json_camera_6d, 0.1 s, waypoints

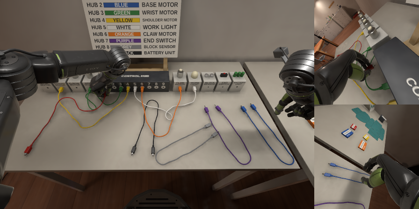R 427 24 495, 0 59 81, 100 1 0, 23, tips 15 28 125, 24 66 126, 6 65 126, -10 41 66, -21 39 60. L -239 -49 681, 0 61 79, 100 -4 3, 5, tips 16 -39 123, 23 -61 125, 6 -58 124, -10 -43 56, -22 -42 50. Base. Head 0 52. Camera 550, 0 -62 -79
{"right": {"position": [0.427, 0.024, 0.495], "rotation": [0.006, -0.808, 0.590, 1.000, 0.007, -0.002], "gripper": 0.023, "thumb": [0.015, 0.028, 0.125], "index": [0.024, 0.066, 0.126], "middle": [0.006, 0.065, 0.126], "ring": [-0.010, 0.041, 0.066], "little": [-0.021, 0.039, 0.060]}, "left": {"position": [-0.239, -0.049, 0.681], "rotation": [-0.048, -0.789, 0.613, 0.999, -0.037, 0.030], "gripper": 0.005, "thumb": [0.016, -0.039, 0.123], "index": [0.023, -0.061, 0.125], "middle": [0.006, -0.058, 0.124], "ring": [-0.010, -0.043, 0.056], "little": [-0.022, -0.042, 0.050]}, "base": [0.000, 0.000, 0.000], "head": [0.000, 0.906]}

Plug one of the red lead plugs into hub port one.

{"right": {"position": [0.426, 0.024, 0.495], "rotation": [0.006, -0.807, 0.590, 1.000, 0.007, -0.002], "gripper": 0.023, "thumb": [0.015, 0.027, 0.124], "index": [0.023, 0.066, 0.126], "middle": [0.006, 0.065, 0.125], "ring": [-0.010, 0.041, 0.066], "little": [-0.022, 0.039, 0.059]}, "left": {"position": [-0.239, -0.054, 0.683], "rotation": [-0.043, -0.794, 0.606, 0.999, -0.033, 0.028], "gripper": 0.000, "thumb": [0.018, -0.061, 0.113], "index": [0.021, -0.048, 0.120], "middle": [0.006, -0.047, 0.119], "ring": [-0.010, -0.042, 0.056], "little": [-0.021, -0.041, 0.052]}, "base": [0.001, -0.001, 0.000], "head": [-0.006, 0.904]}
